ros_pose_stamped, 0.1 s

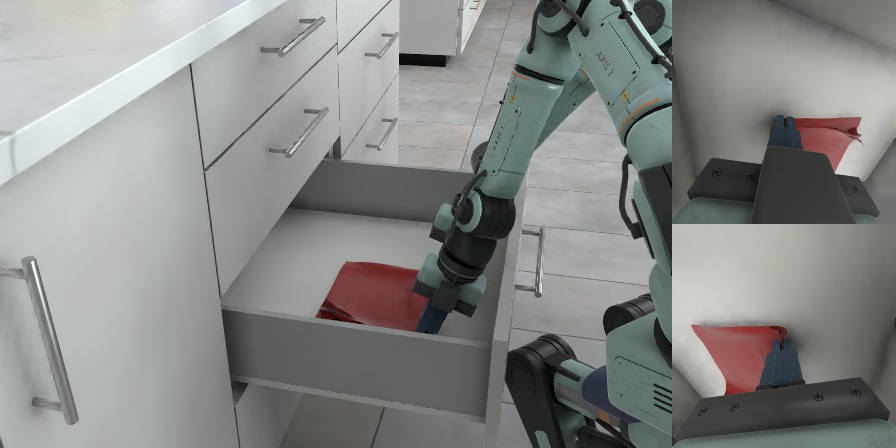R 419 105 383, 19 29 -94, -66 -67 -34, 3. L 303 220 383, 20 29 -93, 66 66 35, 3. Camera -431 761 1075, 77 -41 -48, -49 -87 -3
right_pose: {position: {x: 0.4186, y: 0.1052, z: 0.3834}, orientation: {x: -0.913, y: 0.369, z: -0.032, w: 0.172}}
right_gripper: {position: 0.0029}
left_pose: {position: {x: 0.3027, y: 0.2198, z: 0.3831}, orientation: {x: 0.371, y: 0.911, z: 0.176, w: 0.037}}
left_gripper: {position: 0.0029}

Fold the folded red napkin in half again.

right_pose: {position: {x: 0.4172, y: 0.1037, z: 0.3811}, orientation: {x: -0.915, y: 0.370, z: -0.026, w: 0.157}}
right_gripper: {position: 0.0007}
left_pose: {position: {x: 0.3004, y: 0.2179, z: 0.3802}, orientation: {x: 0.373, y: 0.914, z: 0.156, w: 0.030}}
left_gripper: {position: 0.0008}
